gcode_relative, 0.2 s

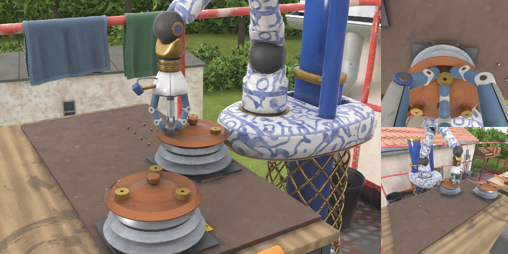R 451 113 935, 0 0 -100, -44 -90 0, 21, tips 0 -18 146, 17 10 146, -16 9 146. Base. Camera 955 1092 1361, -46 -81 -36, -87 50 0

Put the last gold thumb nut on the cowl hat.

G91 G1 X-0.5 Y0.9 Z-0.2 A0.1 B0.0 C-18.2 S6.6
